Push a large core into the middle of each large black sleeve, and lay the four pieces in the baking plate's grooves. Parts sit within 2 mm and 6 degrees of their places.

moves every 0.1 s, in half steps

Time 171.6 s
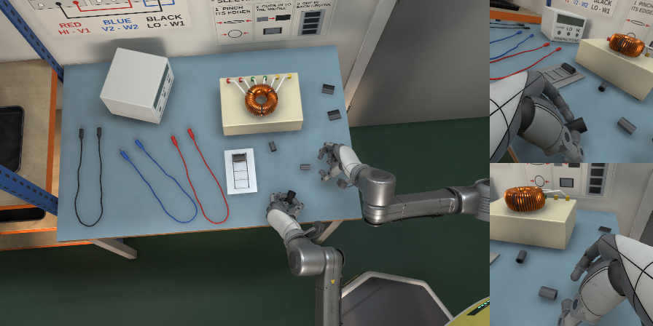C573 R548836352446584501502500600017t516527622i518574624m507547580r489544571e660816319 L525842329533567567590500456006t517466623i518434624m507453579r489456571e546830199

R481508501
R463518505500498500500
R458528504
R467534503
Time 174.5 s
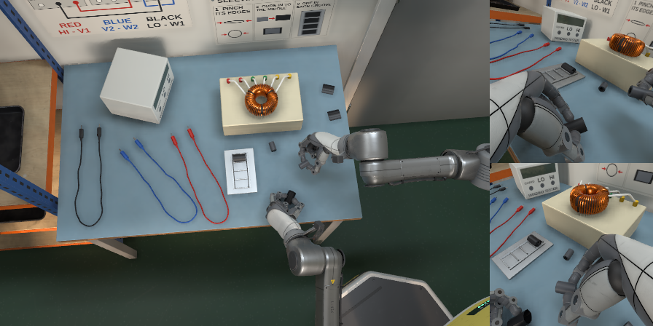C573 R536827350461583460453519586004t517536622i519564623m507547572r489544564e655800338 L525842329533567567590500456006t517466623i518434624m507453579r489456571e546830199

R492508490488448518500t500507498m500500497r500501497
R493520490492448523500
R493536490497450525500t500507498m500501498r500501498
R493546488501456528500
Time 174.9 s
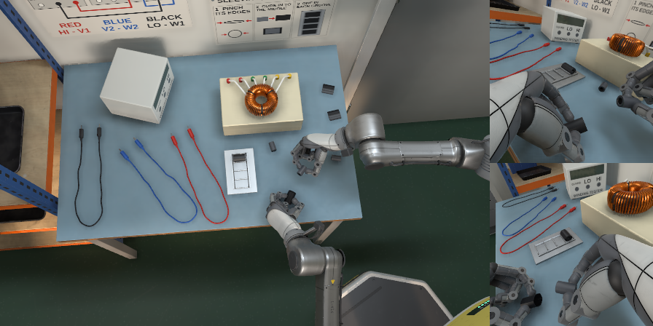C573 R535831347468576443422514561004t517536622i519564623m507547569r489545561e658796342 L525842329533567567590500456006t517466623i518434624m507453579r489456571e546830199

R490552482504464529500
R490548476503474523500
R488536471503486512500
R490520476
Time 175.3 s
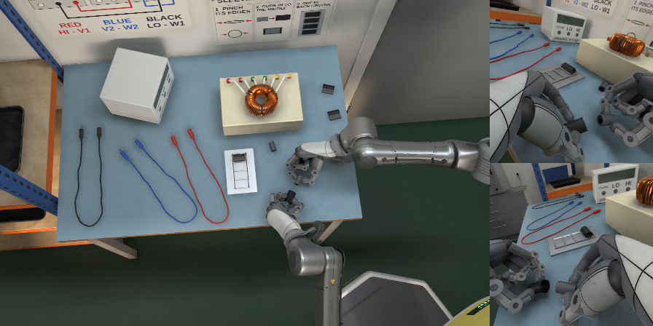C573 R532841342469572438410500544004t517536622i519564623m507548568r489546560e656797341 L525842329533567567590500456006t517466623i518434624m507453579r489456571e546830199

R495508487
Rt500505499i501495498m500501500r500501500
Rt500503500i501497499m500500501r500500501
Rm500500502r500500502
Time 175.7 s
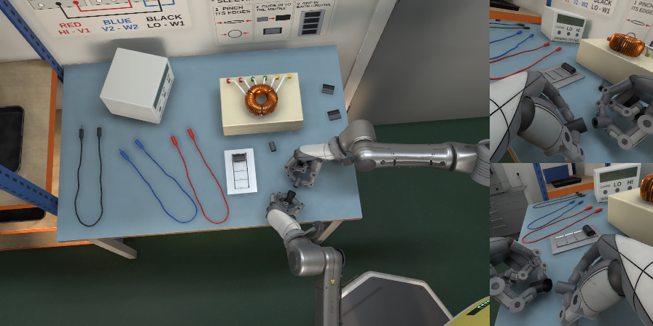C573 R531841341469572438411500545005t517535622i519565623m507548568r489546561e655798340 L525842329533567567590500456006t517466623i518434624m507453579r489456571e546830199

R500498494500504500500t500503499i500497499m500499503r500499503
R496496486500512500500t500503499
R497496482500512500500
R495496483500508500500t500504499m500500501r500500501
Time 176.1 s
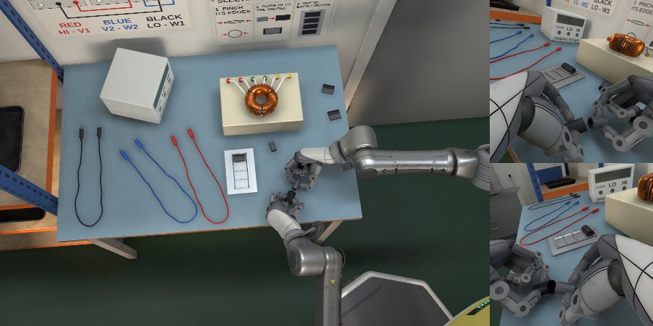C573 R530841339465572440414500550005t517535622i518565624m507547571r489545563e656801337 L525842329533567567590500456006t517466623i518434624m507453579r489456571e546830199

R495498489t500503499
R497500493t500503499
R500502496t500503499 L502498499498500501500
R500504496503500501500 L502498499496500502500
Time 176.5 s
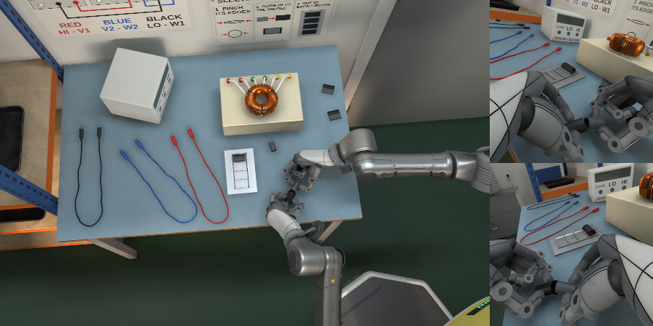C573 R530842338465572440414500551005t517535622i518565624m507548571r489545564e656802336 L525842329533567566590500456006t517466623i518434624m507453579r489456571e546830199

R501508497506500498500 L503498501491500504500
R501508497509500496500 L503500503484500509500
R502508499513500495500 L504500505477500512500
R501508497515500494500 L505502507473500514500
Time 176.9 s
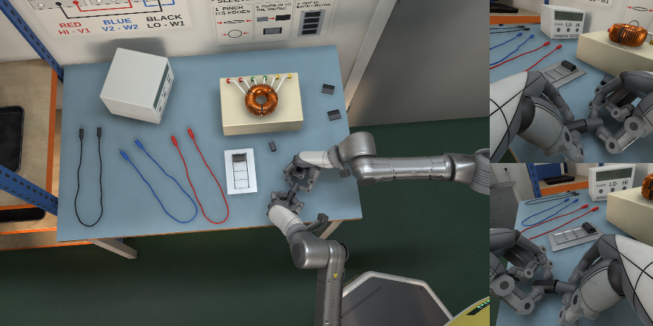C573 R530844338467576445414499551005t517535622i518565624m507548571r489545564e656803335 L525843329529575559590500456006t517466623i518434624m507453579r489456571e544830204

R500506496517500493500 L504502505471500514500
R500504496515500494500 L504502505473500514500
R500502494512500493500 L503500503479500511500
R498500494 L503500501485500506500
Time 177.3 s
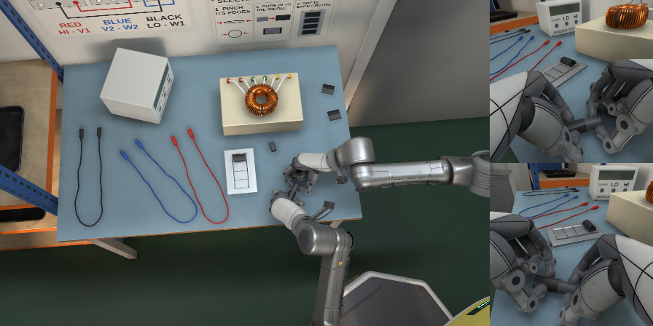C573 R530845338471583453414499551005t517535622i518565624m507548571r489545564e654804334 L526844330521588543590501456006t517465623i518434624m507453579r489456571e542828212

R496496491504500498500 L503500501491500504500e485494517
R495496489 Le489494509
R497496488
R498496490
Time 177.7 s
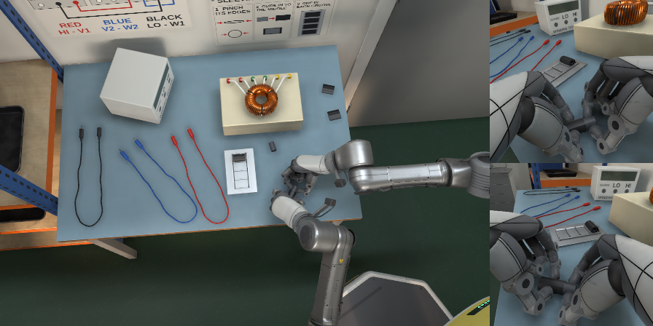C573 R529845336471584454414498551005t517535622i518565624m507548571r489545564e653804334 L526844330520589541590500456005t517465623i518434624m507453579r489456571e540827214

R499498492
hold
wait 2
Rt500502499i500498499
Rt500499500i500499500
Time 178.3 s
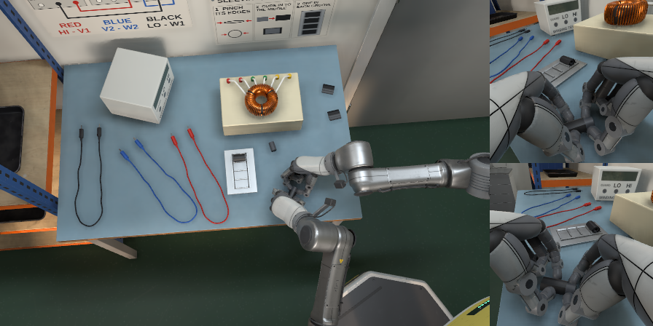C573 R529845336471584454414498551005t517535622i518565624m507548572r489545564e653804333 L526844330520589541590500456005t517465623i518434624m507453579r489456571e540827214

Ri500501500
Rt500499500
Rt500499500i500501500
Rt500499500i500501500
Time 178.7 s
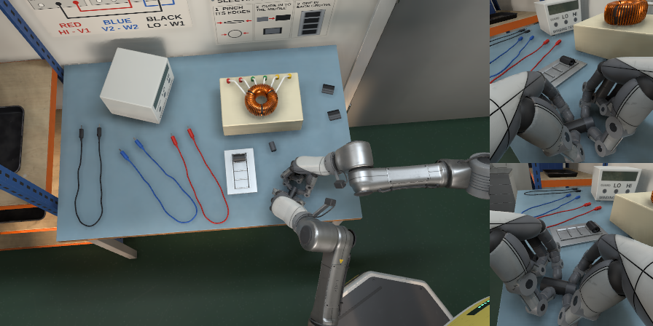C573 R529845336471584454414498551007t517534622i518566624m507548572r489545564e653804333 L526844330520589541590500456006t517465623i518434624m507453579r489456571e540827214

Rt499495500i499505500
Rt499492500i499509500m500499504r500499504
Rt498490500i498511499m500500506r500499505
Rt499491500i499509499m500500506r500499505
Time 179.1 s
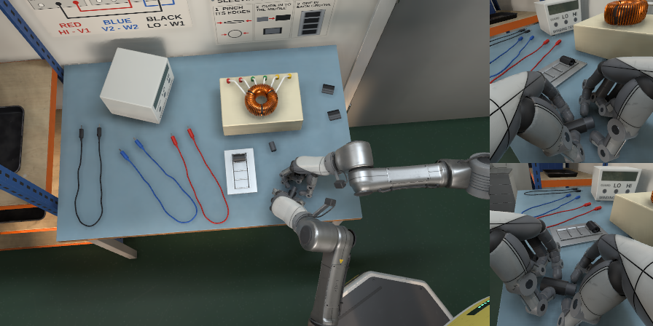C573 R529845336471584454414498551016t516528622i517573624m507547574r489545566e653804333 L526844330520589541590500456006t517466623i518434624m507453579r489456571e540827214

Rm500500504r500499504
Rm500500503
hold
hold
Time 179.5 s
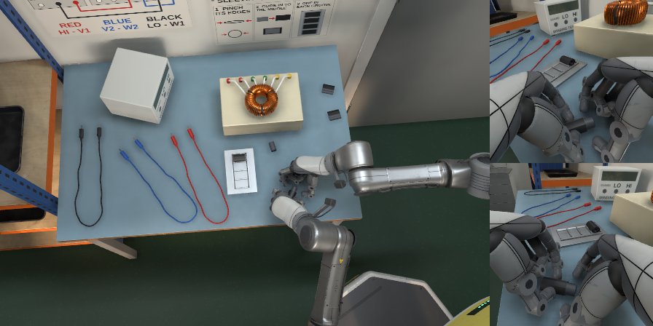C573 R529845336471584454414498551026t515521622i517580623m507547580r489543571e653804333 L526844330520589541590500456006t517466623i518434624m507453579r489456571e540827214

R498498501500492500500
R495496504499482498500
R491496510498470496500
R487498516498458496500
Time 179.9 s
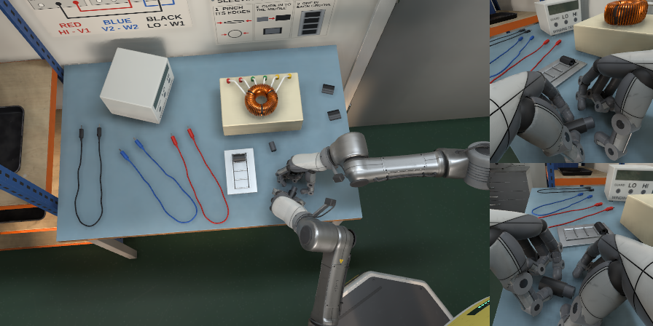C573 R528845337480584449407500537027t515521622i517580623m507547580r489543571e650798338 L526844330520589541590500456006t517466623i518434624m507453579r489456571e540827214

R483498516499452498500
R476496515500450500500
R474496506501456502500
R478496499501470502500
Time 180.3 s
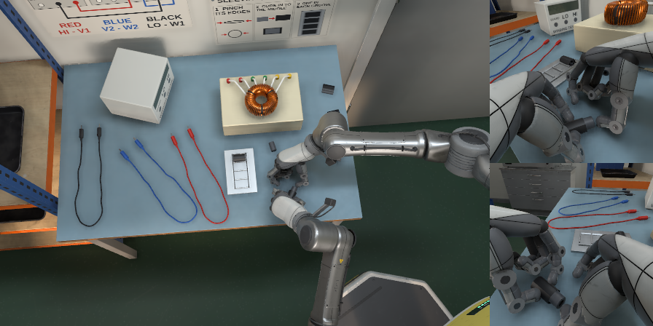C573 R524845339496584446400500508027t515520622i517580623m507547580r489543571e635786343 L526844330520589541590500456006t517466623i518434624m507453579r489456571e540827214

R485498491500484500500
R491496484
R495498483
R496498484
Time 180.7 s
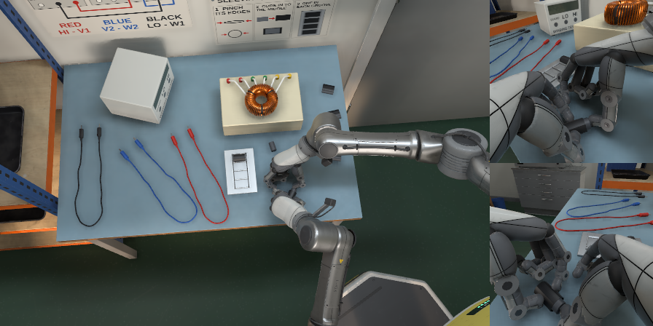C573 R522845337500584446400500501027t515520622i517580623m507547580r489543571e630785342 L526844330520589541590500456006t517466623i518434624m507453579r489456571e540827214

R495498489
hold
R501498497
hold
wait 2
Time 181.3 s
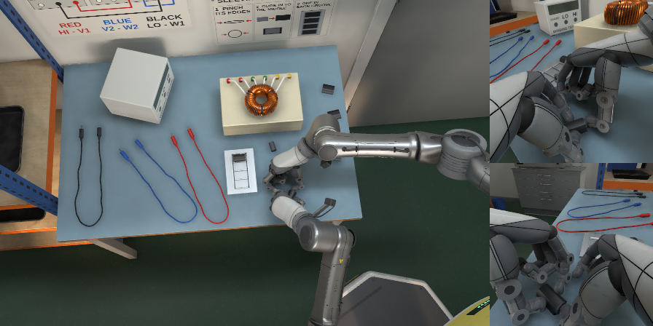C573 R521845336499584445400500501027t515520622i517580623m507547580r489543571e629785342 L526844330520589541590500456006t517466623i518434624m507453579r489456571e540827214

R508498508t500502500i500499500 Lt500499500
R512492519t500501500i500500501 Li500501500
R520470531500502500500t500506499i500495499m500500499r500500499 L501496497t500501500i500499500
R525444539500506500500t500501500i500499500m499500500r500500501 L500492496
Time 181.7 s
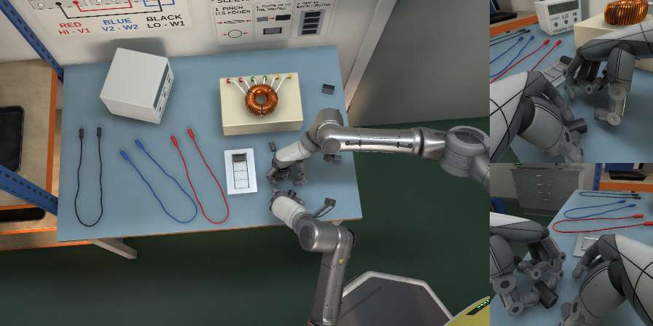C573 R523843339499584445400500501024t515522622i517579623m507547580r489543571e631784343 L526844330520589541590500456006t517466623i518433624m507453579r489456571e540827214

R542424554500522500500t500501500i500499500r500500501e569468545 L497482493t500501500i500499500
R557416563498538501500t500506499i501493498m500500499r500500499 L495470489500502500500t500502500i500498500
R570422573498550501500t500501500i500499500m500500501r500500499 L494460485500510500500t499503500i499497500
R575438579498556501500t500503500i500498500m501500500 L492460486500522500500t499506499i499494499m500500501
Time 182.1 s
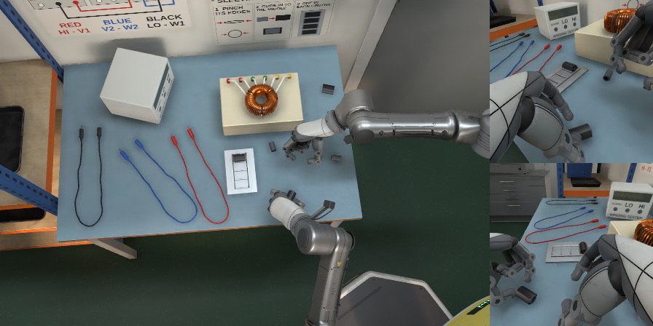C573 R535825355484584448405500530018t516526621i517575622m507547580r489543571e650778353 L525838328522589540588500452011t516469623i518430624m507453579r489456571e538827213

R578458582496560502500t500498501i500503502m500500501r500500501 L489472494502536499500t499508499i499492499
R579476584496562502500 L488486503503550497500t499510499i499490499
R579494584496562502500i500501500 L490496507503556497500t499507500r500500501
R577506585498562501500 L492498508503558497500
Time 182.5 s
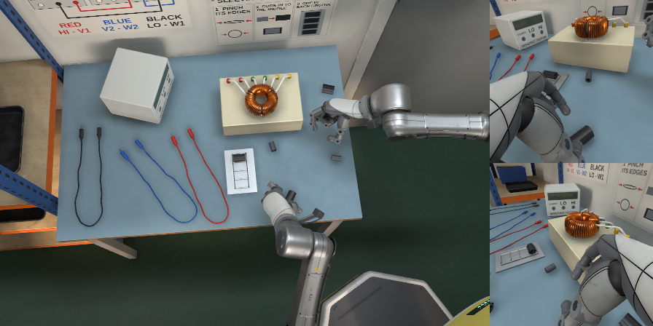C573 R550821373462583459427500568020t516525622i517576623m507547580r489543571e672780352 L523836328535588531566500425026t515479622i517420623m507453580r489456571e524821209

R578522582498562501500 L490498508503558497500
R576536583499562503500 L490498508502558495500
R570550574501558502500 L490500508500558496500
R560556566500550500500 L493500509500558496500
